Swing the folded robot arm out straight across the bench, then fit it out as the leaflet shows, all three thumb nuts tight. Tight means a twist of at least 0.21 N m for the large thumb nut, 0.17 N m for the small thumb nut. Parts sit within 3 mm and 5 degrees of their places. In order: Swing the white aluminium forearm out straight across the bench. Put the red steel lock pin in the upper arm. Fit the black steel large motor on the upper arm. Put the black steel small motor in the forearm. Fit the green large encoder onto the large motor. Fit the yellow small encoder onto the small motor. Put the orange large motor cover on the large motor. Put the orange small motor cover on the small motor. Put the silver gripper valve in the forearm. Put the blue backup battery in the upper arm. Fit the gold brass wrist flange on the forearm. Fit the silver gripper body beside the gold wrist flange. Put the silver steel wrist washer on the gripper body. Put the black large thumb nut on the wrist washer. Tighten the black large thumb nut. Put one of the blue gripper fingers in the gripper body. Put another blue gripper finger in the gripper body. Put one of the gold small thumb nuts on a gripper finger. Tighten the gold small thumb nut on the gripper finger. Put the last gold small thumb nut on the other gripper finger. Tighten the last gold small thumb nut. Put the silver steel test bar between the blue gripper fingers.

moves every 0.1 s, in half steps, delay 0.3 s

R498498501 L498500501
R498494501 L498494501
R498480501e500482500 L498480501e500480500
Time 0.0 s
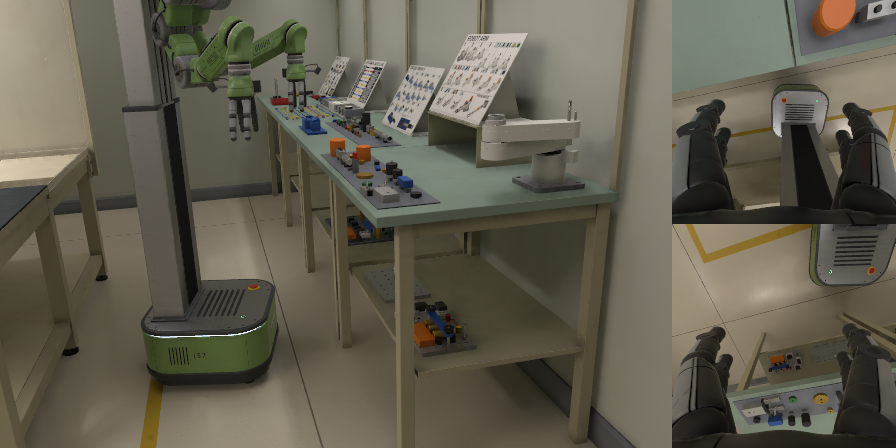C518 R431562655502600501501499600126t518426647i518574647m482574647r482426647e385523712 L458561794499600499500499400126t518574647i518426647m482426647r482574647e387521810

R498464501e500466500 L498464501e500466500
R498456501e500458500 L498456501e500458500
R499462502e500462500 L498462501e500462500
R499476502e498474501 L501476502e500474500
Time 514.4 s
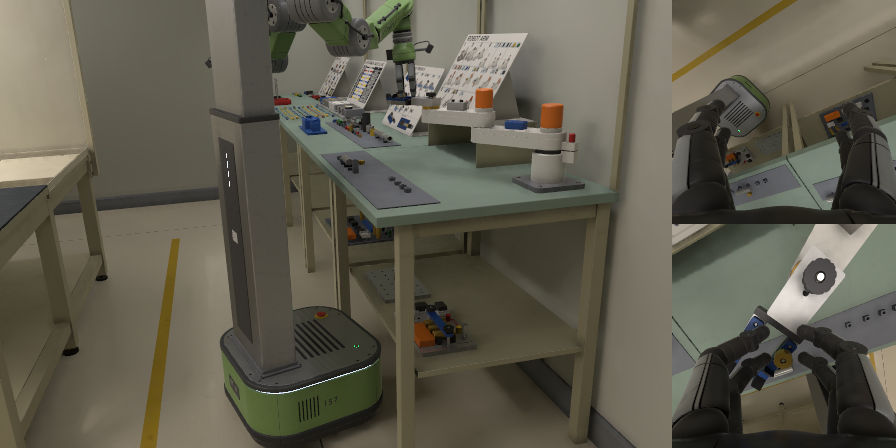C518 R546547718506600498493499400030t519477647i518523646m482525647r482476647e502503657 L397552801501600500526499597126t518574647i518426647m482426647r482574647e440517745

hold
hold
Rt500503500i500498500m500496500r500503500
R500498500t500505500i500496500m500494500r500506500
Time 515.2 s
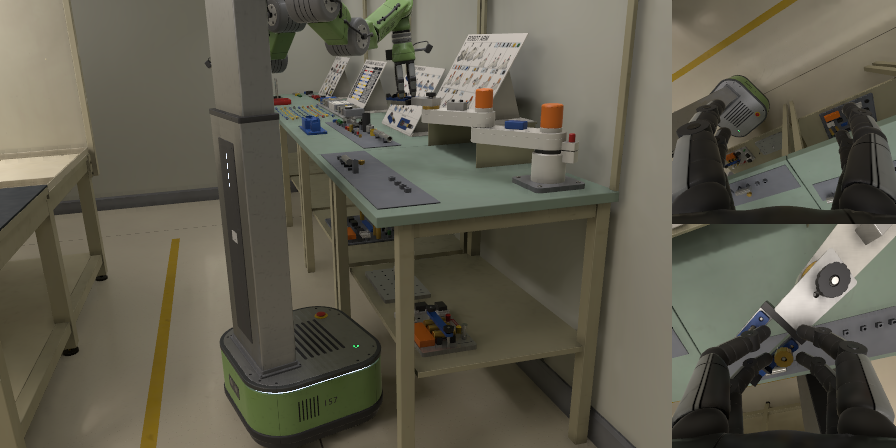C518 R546547718507600499499499400025t519480647i518521646m482520647r482480647e502503657 L397552801502600500526499597126t518574647i518426647m482426647r482574647e440517745

Rt500505500i500496500r500501499
Rt500505500i500496500m500499499
Rt500505500i500496500
Rt500505500i500495500
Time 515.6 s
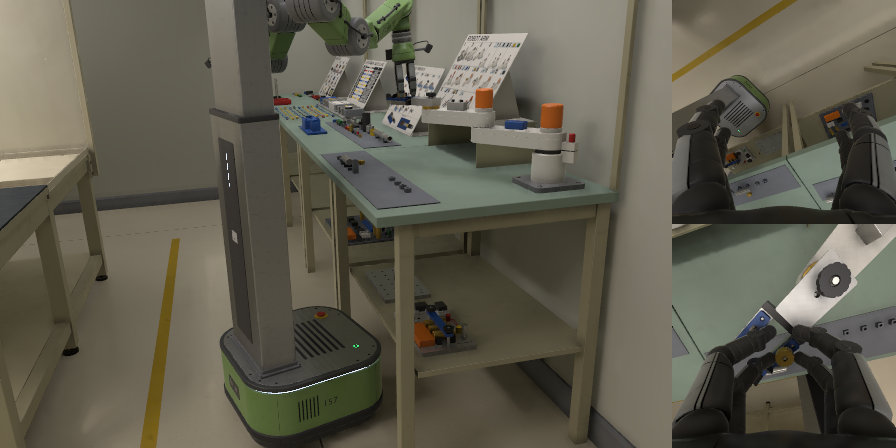C518 R546547718507600499499499400014t519486647i518516646m482519647r482482648e502503657 L397552801502600500526499597126t518574647i518426647m482426647r482574647e440517745

Rt500505500i500495500r500501500
Rt500505500i500495500
Ri500495500
Ri500495500
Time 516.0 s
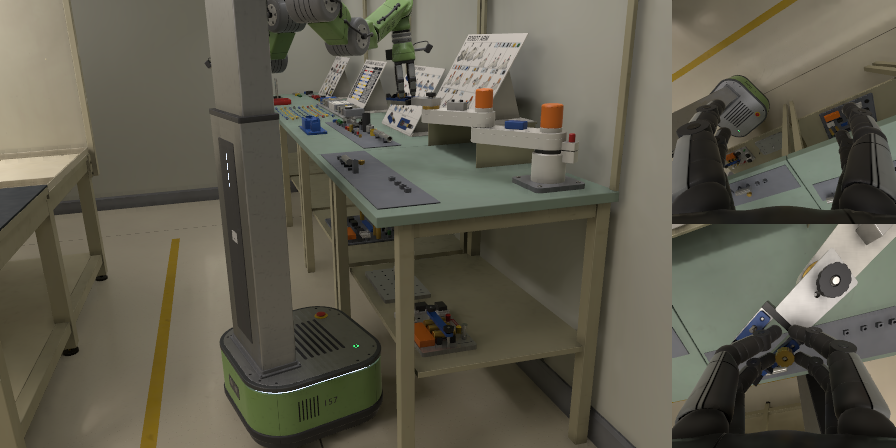C518 R546547718507600499499499400003t519492647i518512646m482519647r482482647e502503657 L397552801502600500526499597126t518574647i518426647m482426647r482574647e440517745

Rt500503498i500496498m500495498r500506498
Rt500513493i500483491m500481493r500519492
Rt500522486i500470480m500468484r500533483
Rt500528481i500462471m500459475r500541474
Ri500462472
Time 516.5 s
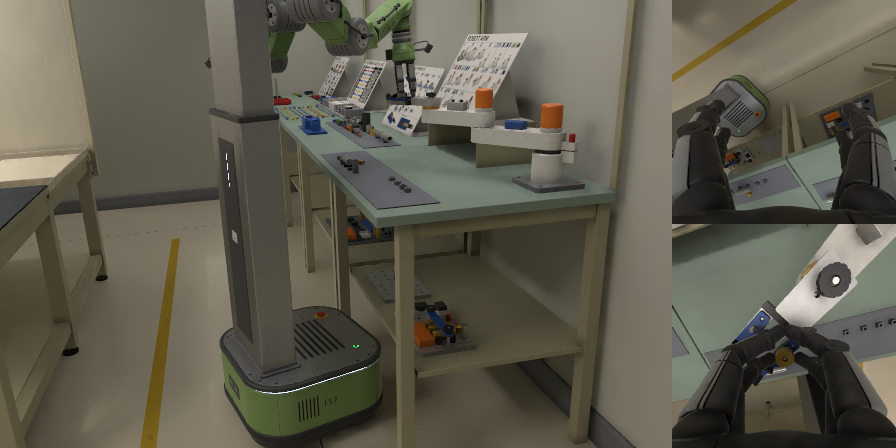C518 R546547718507600499499499400000t519496646i518507646m482518646r482483646e502503657 L397552801502600500526499597126t518574647i518426647m482426647r482574647e440517745

Ri500463473r500540475
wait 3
R501498496500510500500
R501498496500520500500
R500498494500528500500
R498498492500532500500
R498498494500522500500
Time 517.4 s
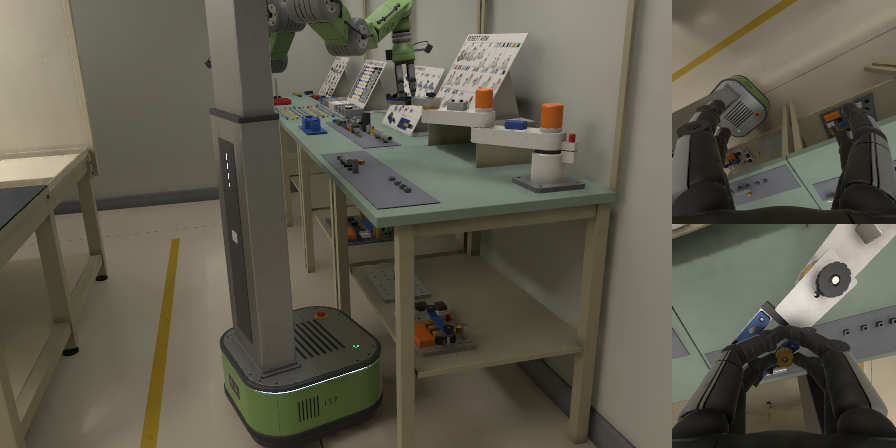C518 R546547718507600498494499400000t519497645i518507645m482517646r482484646e502504657 L397552801502600500526499597126t518574647i518426647m482426647r482574647e440517745

hold
R503498497502502499500m500461476
hold
hold
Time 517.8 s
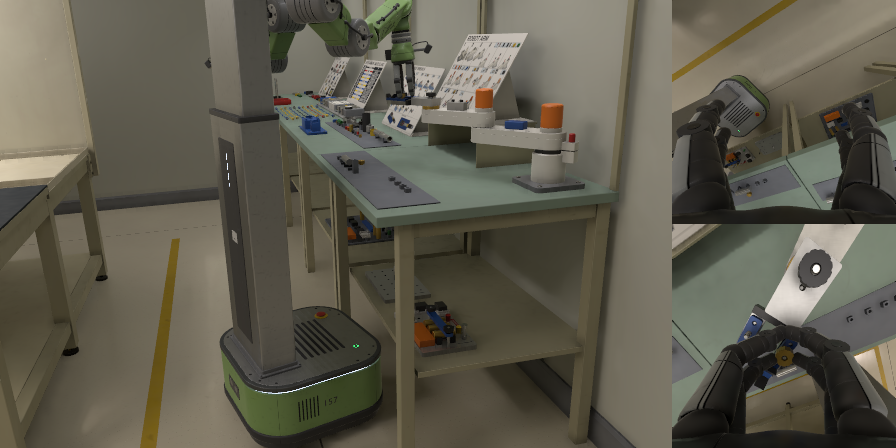C518 R545547718506600497477499403000t519497645i518507645m482516646r482485646e502504657 L396552801502600500526499597126t518574647i518426647m482426647r482574647e440517745

R502498493500532500500
R501498489500560500500
R502498491500548500500
R504498493
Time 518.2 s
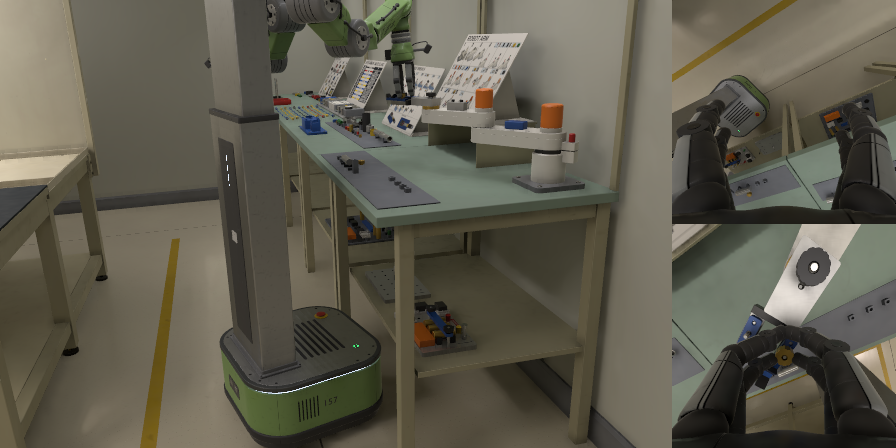C518 R545547718506600498474499403000t519497645i518507645m482516646r482485646e502504657 L396552801502600500526499597126t518574647i518426647m482426647r482574647e440517745

Rm500463477
hold
Rr500537476
Rt500516489i500474483m500473485r500528484
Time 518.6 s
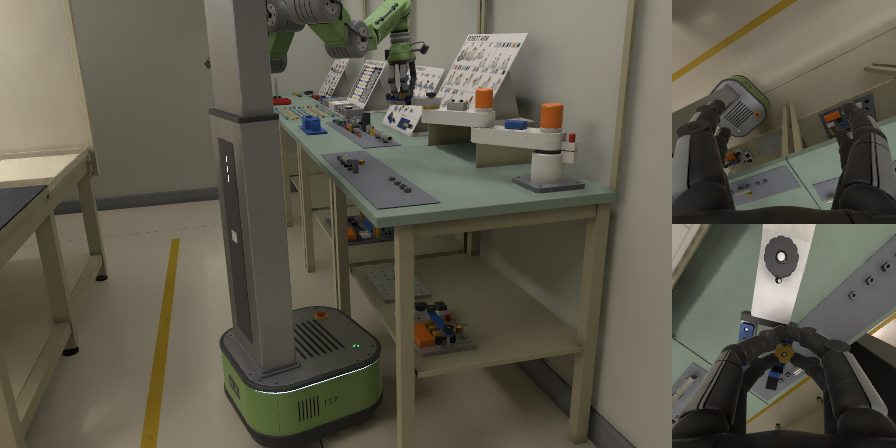C518 R544547718505600496449499414000t519497645i518507645m482514645r482486646e502505658 L396552801502600500526499597126t518574647i518426647m482426647r482574647e440517745

R510498493499496498500t500496498i500497496m500492497r500508496
R513498494499484498500t500481501i500515501m500507501r500493501
R513498496499470498500t500481502i500517502m500509502r500491501
R513500501499452498500m500509501r500491501
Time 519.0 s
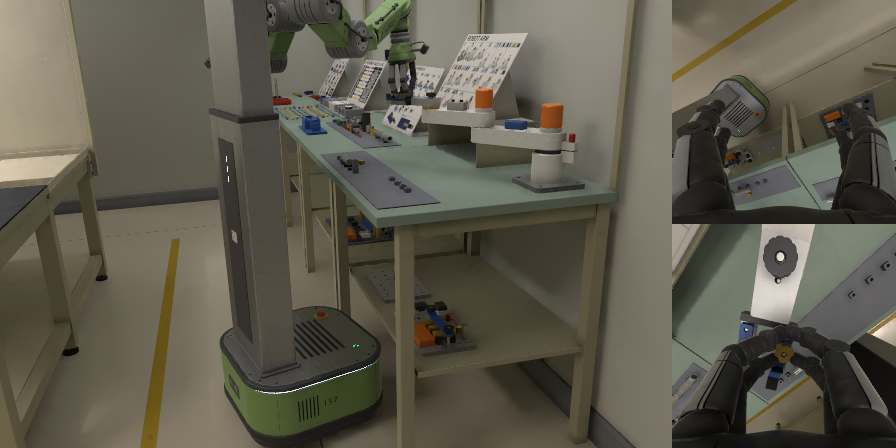C518 R544547718505600496449499414000t519497645i518507645m482514645r482486646e502505658 L396552801502600500526499597126t518574647i518426647m482426647r482574647e440517745

R506502507500438500500
R502500508500444500500m500502500r500498500
R500498506500460500500
R499498502500478500500i500501500m500499500r500501500
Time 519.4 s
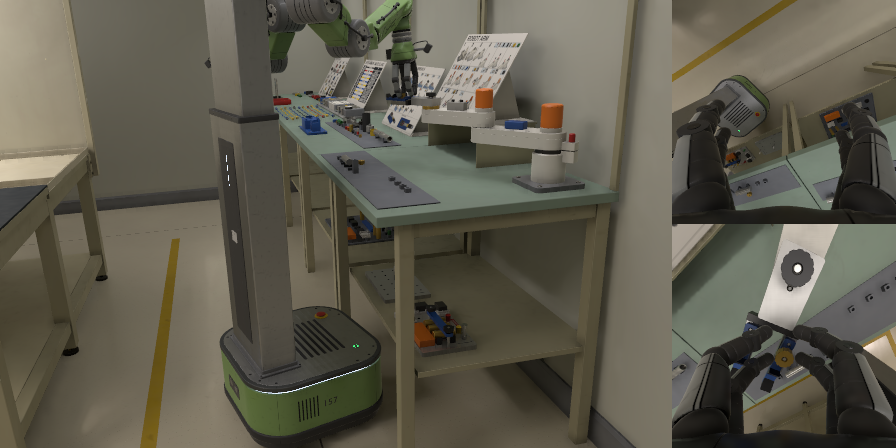C518 R546547717506600497474499404028t519478647i518521647m482523647r482477647e502504657 L397552801501600500526499597126t518574647i518426647m482426647r482574647e440517745

hold
hold
hold
hold
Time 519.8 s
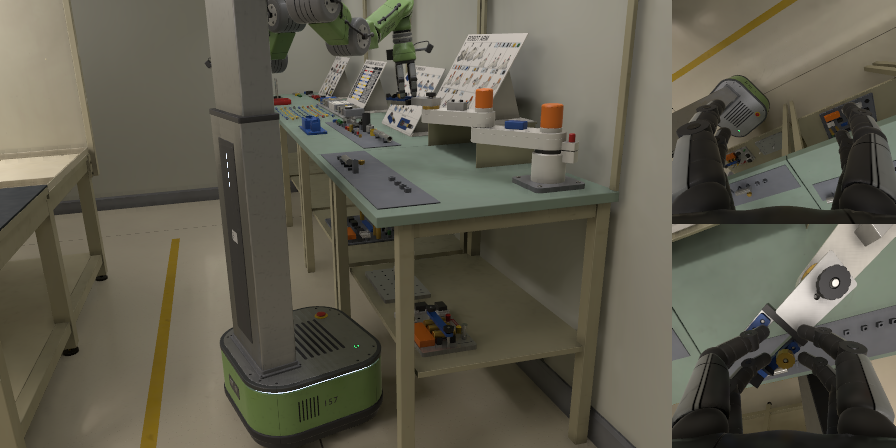C518 R547547719507600499499499400030t519477647i518523647m482524647r482476647e502503657 L396552801502600500526499597126t518574647i518426647m482426647r482574647e440517745

Rt500504500i500497500m500497500r500503500
R499500496t500506500i500495500m500495500r500506500
Ri500495500m500495500
Rt500506500i500494500m500495500r500506500
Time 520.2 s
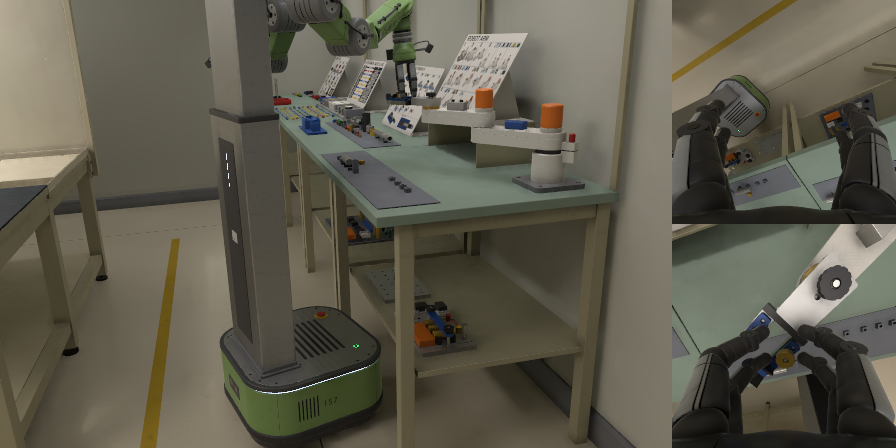C518 R547547719507600499499499400031t519477647i518523647m482524647r482476647e502503657 L397552801502600500526499597126t518574647i518426647m482426647r482574647e440517745

Rt500506500i500494500m500495500r500506500
Rt500506500i500494500m500499500r500506500
Rt500506500i500494500r500501500
Rt500506500i500494500r500500499
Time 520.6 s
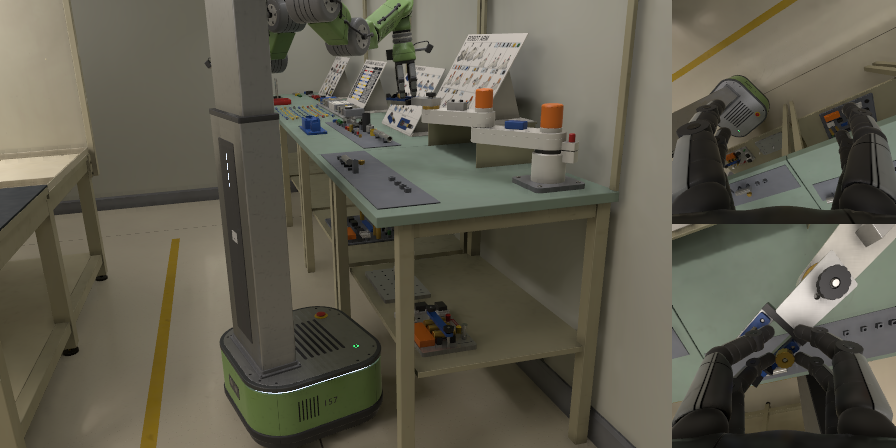C518 R547547718507600499499499400017t519484647i518518647m482519647r482482647e502503657 L396552801502600500526499597126t518574647i518426647m482426647r482574647e440517745

Rt500506500i500494500
Rt500505500i500494500
Ri500494500
Rt500503498i500496498m500494498r500506498
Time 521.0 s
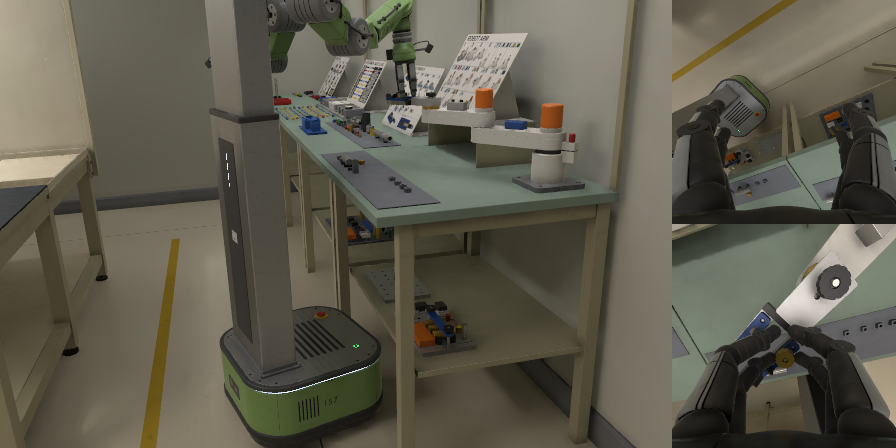C518 R547547718507600499499499400003t519492647i518511647m482520647r482482647e502503657 L396552801502600500526499597126t518574647i518426647m482426647r482574647e440517745

Rt500506496i500491495m500489496r500512496
Rt500509495i500488493m500485495r500516495
Rr500515495
Rm500486495
hold
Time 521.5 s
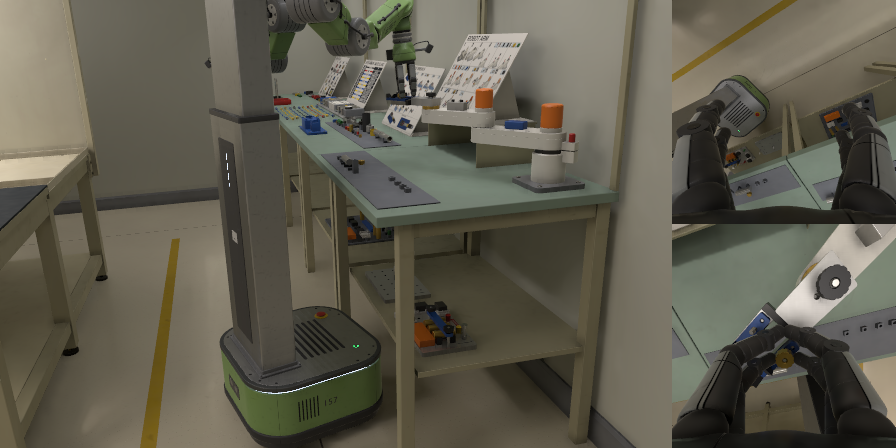C518 R547547718507600499499499400000t519495646i518506646m482518647r482484647e502503657 L397552801502600500526499597126t518574647i518426647m482426647r482574647e440517745

hold
Rt500515492i500479488m500476489r500524489
R501498498500502500500t500524485i500467477m500463479r500537478
R501498496500514500500t500526482i500463472m500459475r500541474
R500498492500532500500t500526482
R497498490500552500500
R497498488500568500500t500525483
R497498488502576499500i500463473
R495498489502572499500
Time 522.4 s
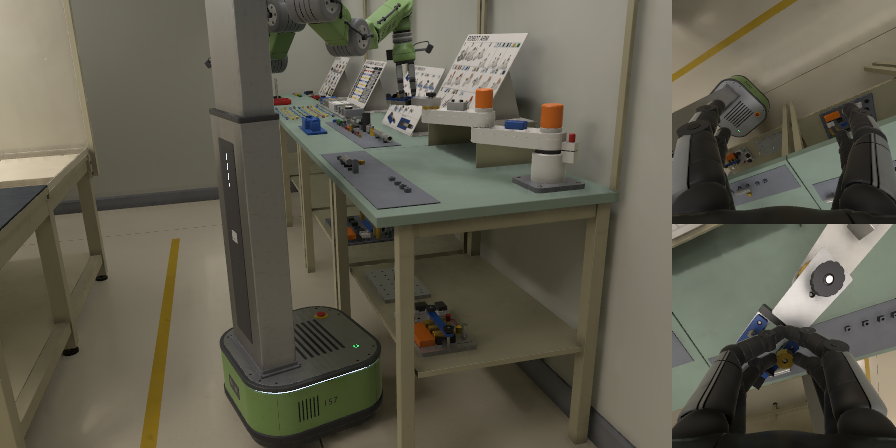C518 R546547718506600498483499401000t519497645i518506645m482517646r482484646e502504658 L397552801502600500526499597126t518574647i518426647m482426647r482574647e440517745

R491498496501546502500r500539475
R490498501
Rr500537476
hold
